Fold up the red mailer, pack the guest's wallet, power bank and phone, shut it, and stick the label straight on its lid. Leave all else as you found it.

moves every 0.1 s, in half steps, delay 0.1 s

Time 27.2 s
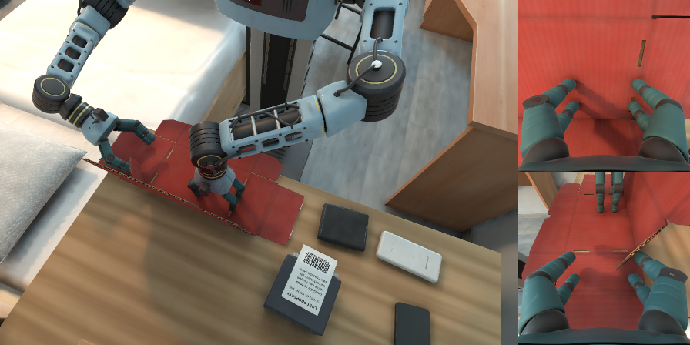C563 R430664346575557468461500408078t519454631i519548631m481546631r481455631e402629439 L481670321499600500592500462076t519546631i519454632m481454631r481546631e552595340

R573502472
R566500466
R559500469
R540494486504500511500 Li500498499
R518484510511500529500 Lm500497500
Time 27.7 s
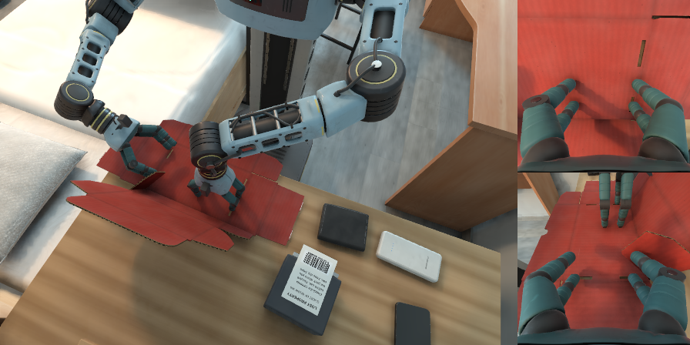C563 R444664342576557469462500408074t519454631i519544631m481546631r481455631e405632435 L481670321499600500592500462076t519546631i519454631m481454631r481546631e552595340

R503476533515502546500i500501501
R502472551519502559500 Li500501500
R521476559512506570500 Lm500497500
R552482566501512578500i500501500
R580488569489516584500i500501500
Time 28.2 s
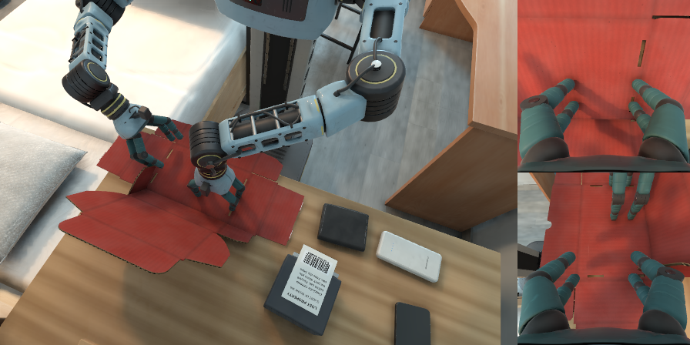C563 R446661348554580474461497408074t519454631i519545632m481546631r481455631e400626436 L481670321500600499592500462077t519546631i519453631m481454631r481546631e552595340

R600488569481516586500
R603488564475518583500
R599490557474518576500 Lm500497500
R580514547471514562500e572540417
R556554536468510545500e553536460
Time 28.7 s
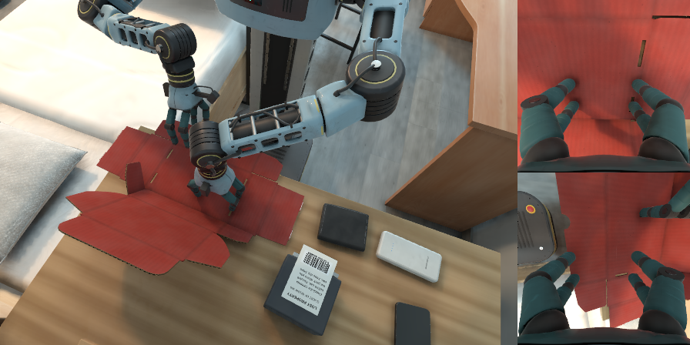C563 R463660361499592461462464415075t519454631i519545632m481546631r481455631e405629427 L481670321500600499592500462076t519546631i519453631m481454631r481546631e552595340

R529572516470506529500e528528493 Lt501500500
R507568495474502517500
R493546476480500510500 Li500501500
R487528463482498509500
R487514465
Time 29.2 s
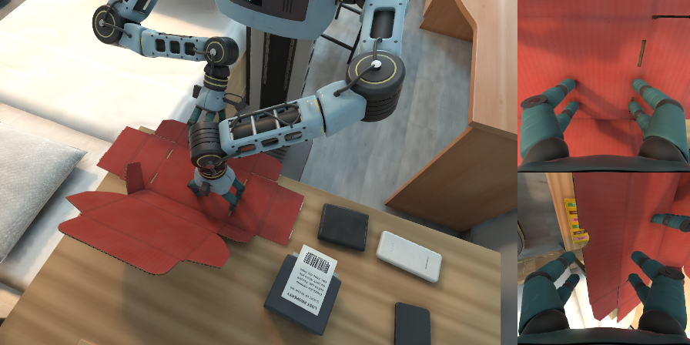C563 R469670363477580445469440426075t519454631i519545632m481546631r481455631e412634422 L481670321500600499592500462076t519546631i519454631m481454631r481546631e552595340

Lt499500500i500501501
R496502489496500501500 Lt499500500
hold
hold
R500500500500500500500
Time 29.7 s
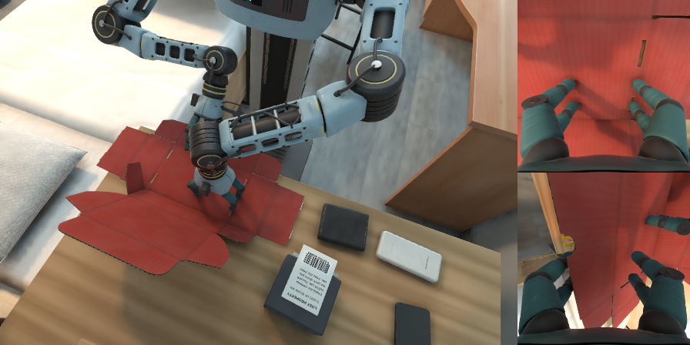C563 R468672359476576440471436429075t519454631i519545632m481546631r481455631e412634422 L481670321499600499592500462076t518546631i519454631m481453631r481546631e552595340

Lt500500501m500499500
R500492502 Li500502501
R500482502
R498468502 Li500502500
R498460500 Lt501499500i500501500
R496456497502500500500 Lm500500499
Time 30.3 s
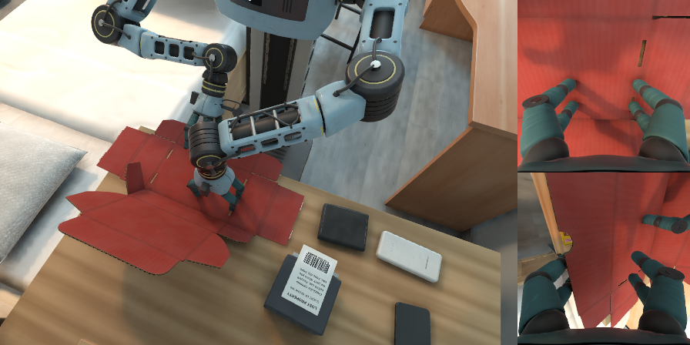C563 R467670359476576440471436429075t519454631i519545632m481546631r481454631e411634422 L481670321500600500592500462076t518547631i519454631m481453631r481546631e552595340

R495452493504500499500 Lm500501500
R495448487509500496500t500501500i500499500m500499500r500502500e497480477 Lr500498501
R492442480516500493500t500505500i500494500m500493500r500508500e498476471
R489440471518500493500t500509500i500488500m500487500r500514500e499474467
R485444462520500492500t500510500r500514500e500474467
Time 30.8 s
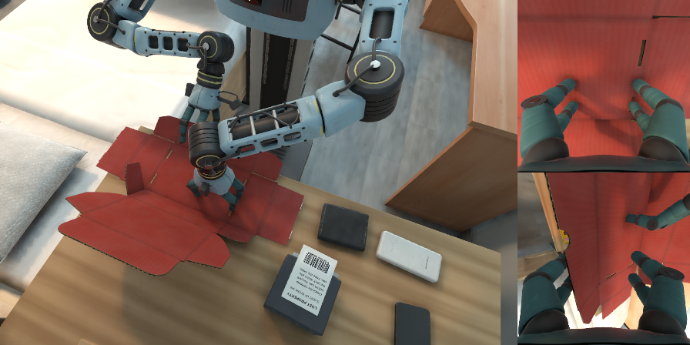C563 R466661358477579443470439427075t519453631i519544632m481545631r481453631e411631419 L481670321500600500592500462076t519546631i519454631m481453631r481546631e552595340

R481454453518500493500t500508500i500492499m500492499e502476470 Lt500499500
R478464447514500493500i500497499m500497499r500508499e502478472 Lm500501501
R477474442509500496500t500503500i500501500m500501500r500505500e503480476
R475486440t500502500i500504500m500504500r500502500e502484480
R474500438t500501500i500505500m500505500r500501500e503488484 Li500502501m500502500
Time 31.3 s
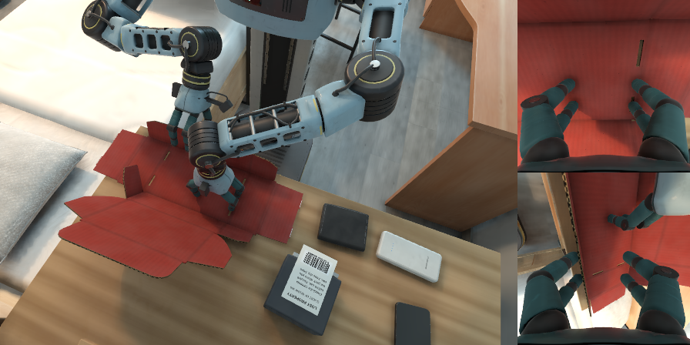C563 R462652349481586453467449420058t519460631i519534631m481533631r481461631e411626413 L481670321500600499592500462076t519545631i519453631m481453631r481546631e552595340

R475510440t500501500r500500499e502492488 Lr500498500
R478516447t500501500i500503500m500503500
R483516462t500501500i500503500m500503500 Lt500501500i500503500m500502500
R498504491r500500501 Lm500502500
R509490524t500498500i500506500m500506500r500497500
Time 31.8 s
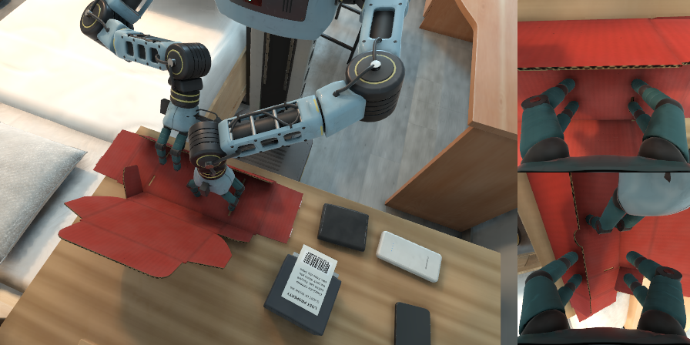C563 R458654338481587454467450420065t519457631i519539631m481538631r481459631e412625411 L481670321499600499592500462076t519545631i519453631m481454631r481546631e552595340

R523488556
R530494573500500500500t500502500i500499500m500499500r500502500
R531508578500500498500t500504500
R523518570502498492500 Li500503500
R493526554503494474500 Li500504501
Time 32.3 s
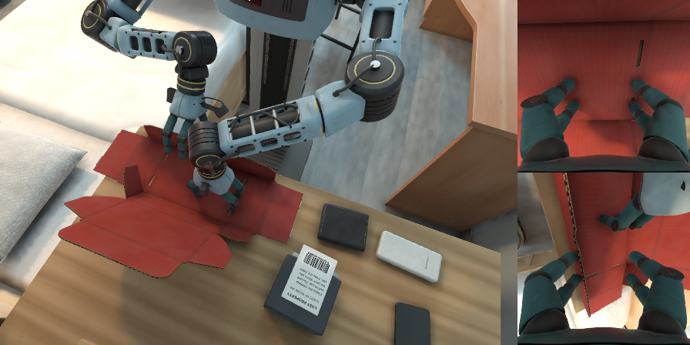C563 R462652347482586453467450420068t519457631i519542631m481541631r481458631e411626413 L481670321500600499592500462076t519546631i519453631m481454631r481546631e552595340

R461530539505490456500t500496500i500504500m500505500r500496500e430486612 Lt499502501
R434532532506486438500t500495500i500506500m500506500r500494500
R421530529507482426500t500495500m500506500
R414524530508480420500 Lt500502500r500499501
R413518527507482416500
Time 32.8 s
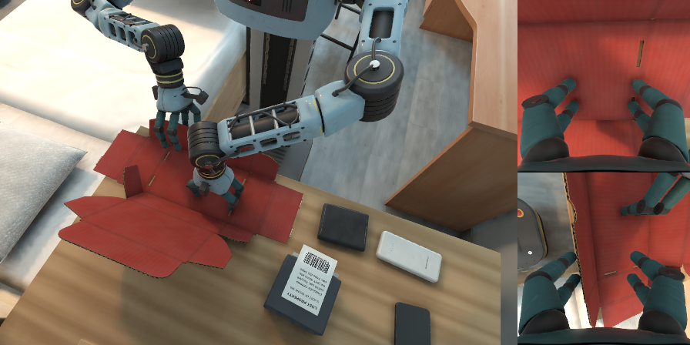C563 R455659356512589457460464415074t519455631i519545631m481544631r481455631e399624435 L481670322500600500593500462076t518546632i519454631m481455631r481545631e552595340

R411518525505484415500
R412518519503486417500 Li500502500
R417516516501488425500 Lm500500501
R432514513501490437500 Lm500499500
R455508509498494459500 Lt500501499
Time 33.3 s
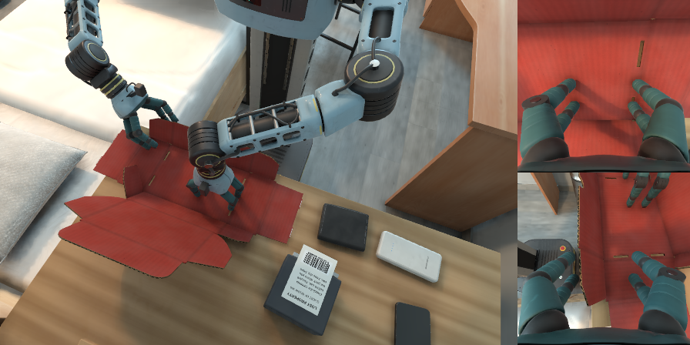C563 R439663362563570467459493409076t519454631i519546631m481546631r481454631e393614454 L481670322500600499592500462076t518546631i519455631m481455631r481545631e552595340

R479504504498496477500 Lr500501500
hold
Lt500499500m500499500r500501500
hold
Lm500499500
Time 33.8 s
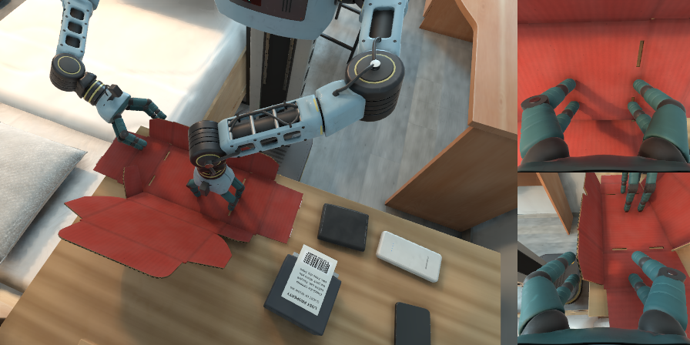C563 R433664363576557468462500408076t519454631i519546631m481546631r481454631e394617455 L481670322499600499592500462077t518547630i519454631m481455631r481545631e552595340

R497500493
R488500479 Lm500498500r500502500
R479500463500498500500 Li500502501
R472502445500496500500
R474502438 Lt500499501
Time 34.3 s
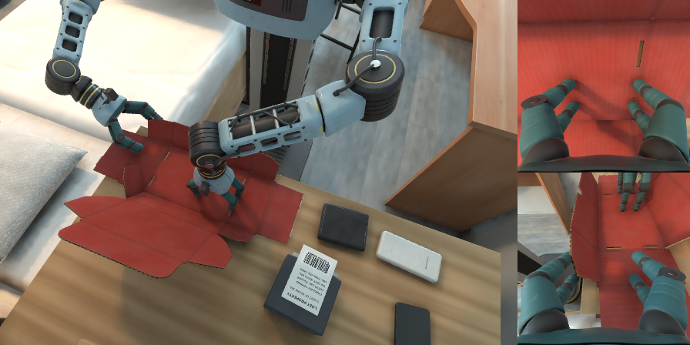C563 R431664359576557469462500407076t519453631i519546631m481546631r481454631e395619452 L481670322499600499592500462076t518546631i519454631m481454631r481545631e552595340

R481502435500496502500t500501500 Lr500503501
R497502436
R513500437t500502500 Lm500500501
R534500444t500503500 Lm500501500
R551498451 Lr500503500
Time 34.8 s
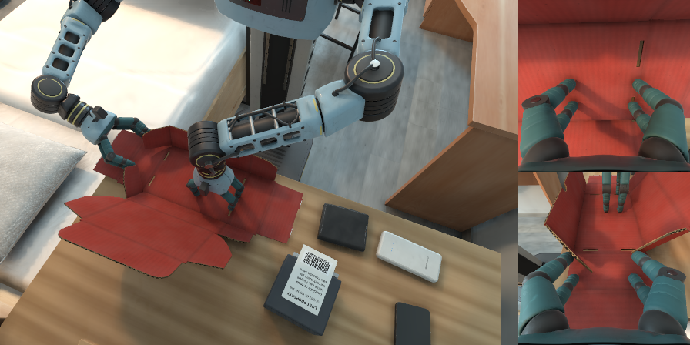C563 R429665347577556471465500406077t519453631i519546631m481546631r481454631e398624439 L481670322500600499592500462076t518547631i519454631m481453631r481545631e552595340

R565498462
R571498472
R571498482t500502501 Li500501500
R566500487 Lt501498500r500504500
R551500492
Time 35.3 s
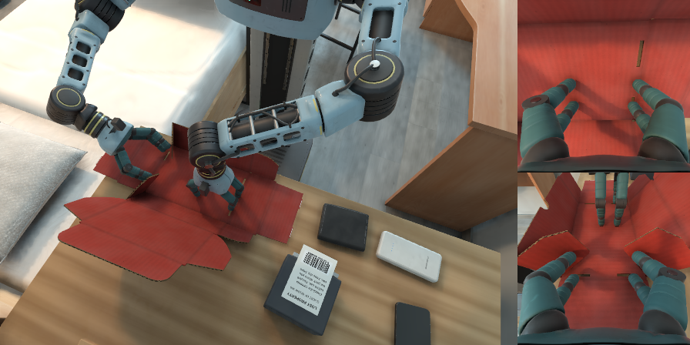C563 R441664340577557471465500406075t519455631i519546631m481546631r481454631e401627432 L481670322500600500592500462076t518547631i519454631m481454631r481545631e552595340

hold
R516500499t500499500
Lt500498500
Rt500498500
hold
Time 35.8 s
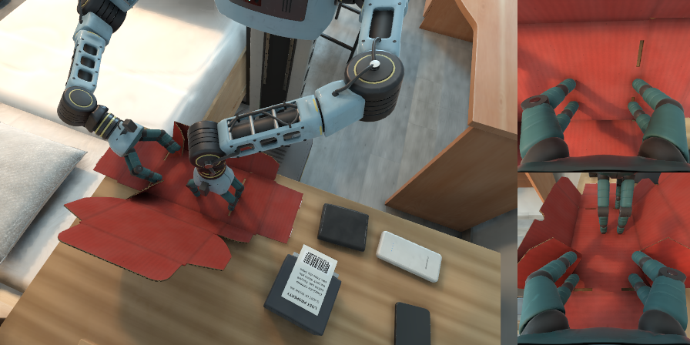C563 R446664339577557470464499407074t519456632i519546631m481546631r481454631e402628432 L481670322500600499592500462076t519546631i519454631m481454631r481545631e552595340

R498500502t500498499 Li500501501
R480498506 Lr500505500
R458496514
R437492520e483480515
R426488524502500500500t500499500
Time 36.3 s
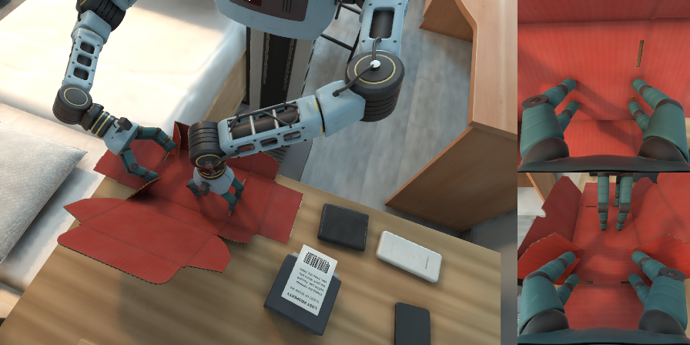C563 R442664341577557470464500407076t519454631i519546631m481546631r481454631e402627433 L481670322500600499592500462076t519546631i519454631m481454631r481545631e552595340

R434480521503500505500 Lt499498500
R450468516506500511500
R468444506509500524500t500501500
R484422499513500535500 Lt500499500r500505500
R500418492514500540500 Li500500501
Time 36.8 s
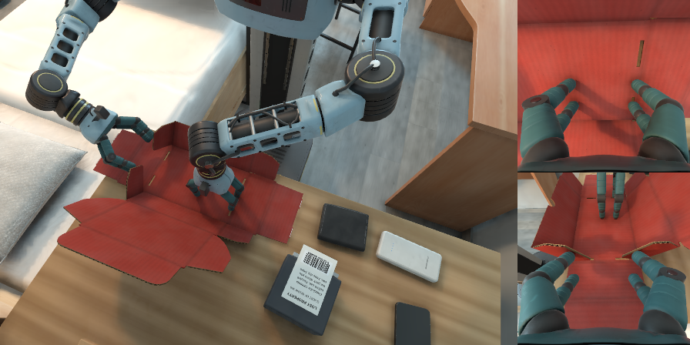C563 R431658344572564472464500407076t519454631i519546631m481546631r481454631e398622436 L481670322499600500592500462074t518545631i519454631m481454631r481546631e552595340

R519426486515500538500
R546438477515500536500 Lt501500500i500500501
R568446469515500536500 Lt500501500i500499500
R578456467513500535500
R580468467513500535500
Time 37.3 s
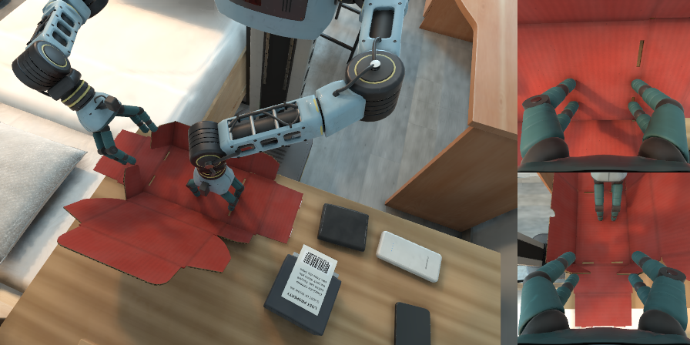C563 R437645340553583480464501407076t519454631i519546631m481546631r481454631e397614427 L481670322499600500592500462074t519545631i519454631m481454631r481546631e552595340

R579492471512500533500
R577516475510500531500
R559540479508500522500 Lr500506500
R542558484505500515500 Lt500501500
R524582491e517520489
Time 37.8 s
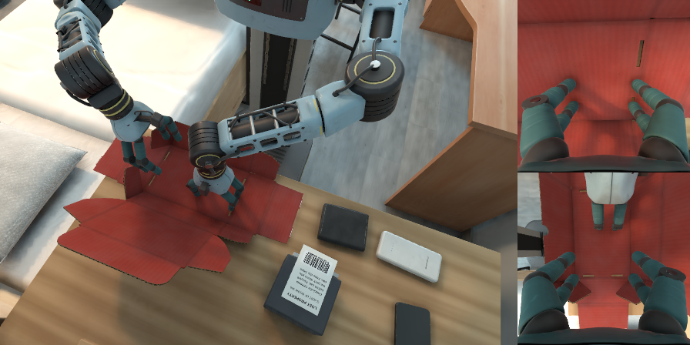C563 R451646335535593487464501407076t519454631i519546631m481546631r481454631e404612412 L481670322500600499592500462075t518545631i519454631m481454631r481546631e552595340

R513600497 L504510501
R506602499 L502498498500498500500
R502592500 L501482496500492500500t500501500
R502568500 L507460493504482503500
R502544502 L518444491509470504500r500499500
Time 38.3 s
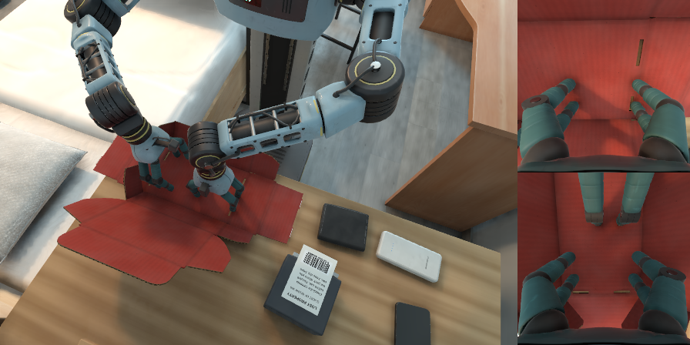C563 R453665334533594488464501407076t519454631i519546631m481546631r481454631e407617411 L481669321500600500593500464077t518546631i519453631m481454631r481550631e552595340

R503522505 L535446487520450510500r500496500
L549458479528432512500i500501500r500495500
R502510502 L557468473534418515500
L557472471536414515500e580508498
Rm500498501 L559472469538412516500e582504500
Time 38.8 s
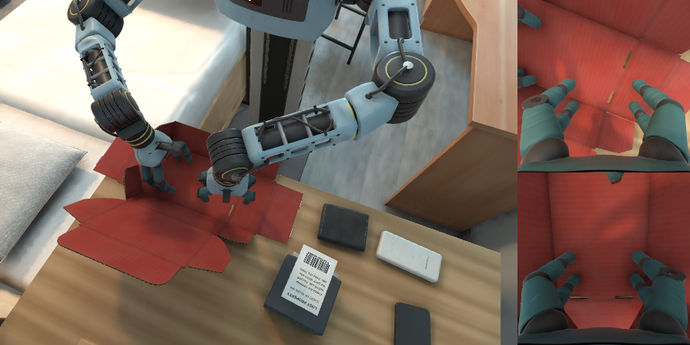C563 R453668334532594488464500407076t519454631i519546631m481547631r481455631e407619412 L488660318489599513599510505076t518546631i519454631m481454631r481547631e562593338

L559472469538412516500e583506505
L559470471538410516500e588504510
Rr500498501 L559468471538410516500
L559470473538412516500
L558472475535414517500
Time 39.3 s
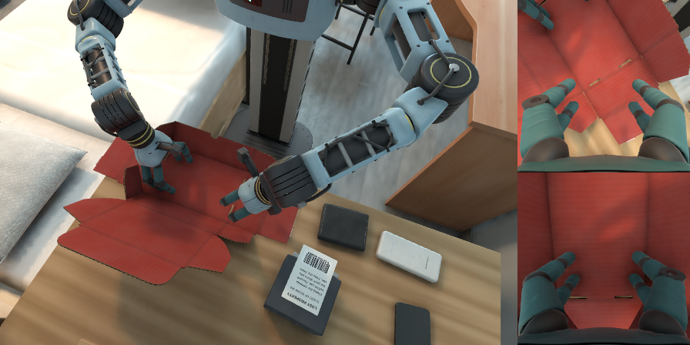C563 R453668334532594488464500407076t519454631i519546631m481546631r481454631e407619412 L499654312466591524575511565076t518546631i519454631m481454631r481546631e580594339

L551478478532422515500
L540482482526436511500
L527488489519458508500
hold
Rm500498500
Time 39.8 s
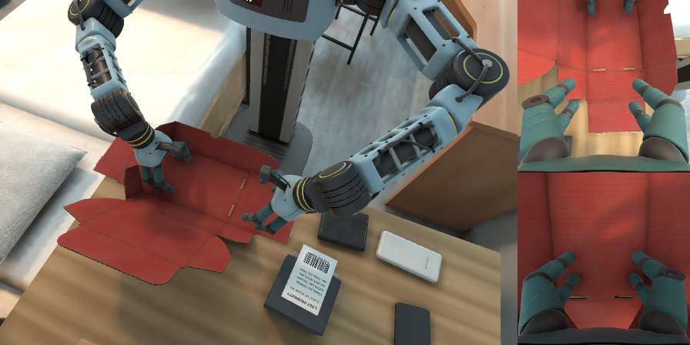C563 R453668334532594488464500407076t519454631i519546631m481546631r481454631e407619412 L507649308448583520537501593076t518546631i519454631m481454631r481546631e595595344

L500500500
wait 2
Rm500498501r500498500
hold
L498500502
L496500501
hold
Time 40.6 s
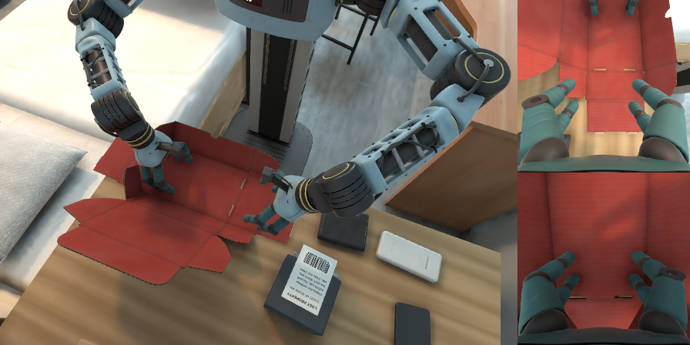C563 R453668334532594488464500407076t519454631i519546631m481546631r481454631e407619412 L507649308447582520536500593076t518546631i519454631m481454631r481546631e596595345

hold
hold
L493500482
L486500460e460498484
L477504440e439498477
Rr500497501 L474508429
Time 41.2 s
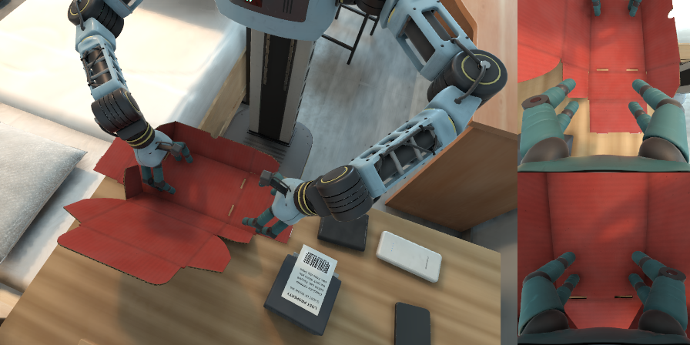C563 R453668334532594488464500407076t519454631i519546631m481546631r481454631e407619412 L506649305447582521536500593076t518546631i519454631m481454631r481546631e593596343

L479518443
L485530464
L493546486
L496558499
L496558507
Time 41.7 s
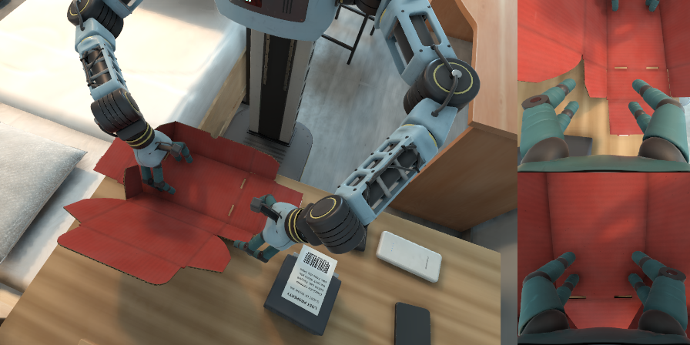C563 R453668334532594488464500407076t519454631i519546631m481546631r481454631e407619412 L502654295447582521536500593076t518546631i519454631m481454631r481546631e582598340

L500550512500500502500
Rr500498500 L506534530501500506500
L517520548504500511500
Rm500499500 L523510568505500515500
L524510580509500518500
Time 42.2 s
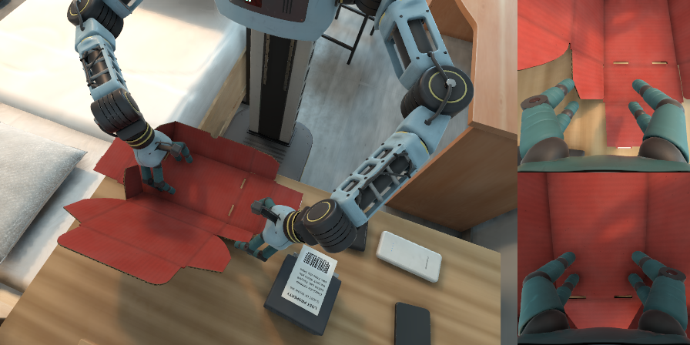C563 R453668334532594488464500407076t519454631i519546631m481546631r481454631e407619412 L503663299445581521536501593080t518546631i519451631m481454631r481546631e585602342

Rr500498500 L515504585508500520500i500504500e569506530
L502500582508500520500i500504500
L476502577512500529500i500505500
L454506568515502538500
L432506552514502533500
